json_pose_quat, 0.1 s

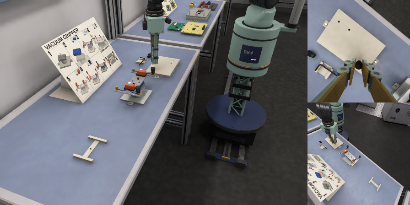R 631 -493 80, 0 0 -100, 86 51 0, 20. Base. Camera 1777 -49 682, -75 -29 -59, -36 93 0
{"arm": {"position": [0.631, -0.493, 0.080], "rotation": [0.002, -0.497, -0.867, 0.001], "gripper": 0.020}, "base": [0.000, 0.000, 0.000]}

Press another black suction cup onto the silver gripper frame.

{"arm": {"position": [0.641, -0.495, 0.084], "rotation": [0.002, -0.501, -0.865, 0.001], "gripper": 0.000}}
